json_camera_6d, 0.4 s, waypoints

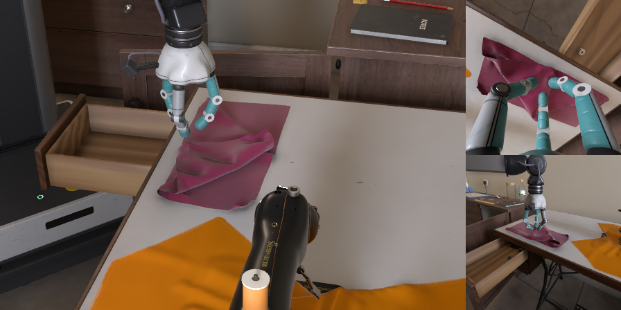R -74 -53 1242, 1 84 54, 24 -53 81, 22, tips 0 -20 146, 16 9 147, -16 9 147. Camera 1458, 0 -84 -54
{"arm": {"position": [-0.074, -0.053, 1.242], "rotation": [-0.970, -0.123, 0.210, 0.243, -0.526, 0.815], "gripper": 0.022, "thumb": [0.000, -0.020, 0.146], "index": [0.016, 0.009, 0.147], "middle": [-0.016, 0.009, 0.147]}}

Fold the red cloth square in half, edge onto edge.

{"arm": {"position": [-0.074, -0.019, 1.264], "rotation": [-0.970, -0.123, 0.210, 0.243, -0.526, 0.815], "gripper": 0.022, "thumb": [0.000, -0.019, 0.146], "index": [0.016, 0.009, 0.147], "middle": [-0.016, 0.009, 0.147]}}
